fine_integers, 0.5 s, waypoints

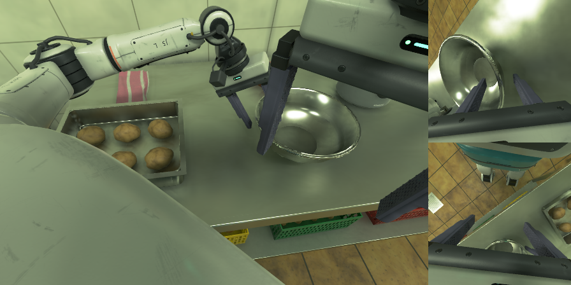R 304 26 254, 0 0 -100, 0 100 0, 128. L 530 186 67, 21 -46 -87, -36 78 -50, 70. Camera 131 46 455, 51 39 -77, 60 -80 0
30360,2590,25406,-4,31410,24,12800,52978,18618,6746,-6321,28626,-7703,7022

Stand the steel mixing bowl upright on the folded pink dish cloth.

30361,2590,25407,-4,31412,26,12800,52974,18621,6766,-6323,28612,-7709,2385
